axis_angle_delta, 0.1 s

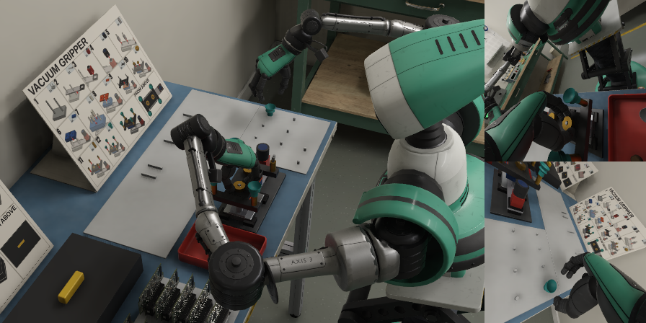R 506 -355 71, 7 -8 -99, 70 71 0, 44, tips 15 18 124, 23 77 125, 6 76 125, -10 40 66, -21 39 59. L 439 46 106, 10 -14 -99, 76 65 -1, 20, tips 17 -30 123, 24 -65 125, 6 -65 125, -10 -43 56, -22 -41 51. Base. Camera 28 1088 1169, 27 -70 -66, -93 -37 0

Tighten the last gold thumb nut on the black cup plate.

right position: 0.0 0.0 0.0; gripper: 4.4; thumb: 0.0 0.1 0.0; index: 0.0 0.0 0.0; middle: 0.1 0.0 0.0; ring: 0.0 0.0 0.0; little: 0.0 0.0 -0.1
left position: 0.1 -0.1 0.0; rotation: 0.02 -0.02 1.00 17.9; gripper: 2.1; thumb: 0.1 0.0 0.0; index: 0.0 -0.2 0.0; middle: 0.0 -0.2 0.0; ring: 0.0 0.0 0.0; little: 0.0 0.0 0.0
base: 0.0 0.0 0.0
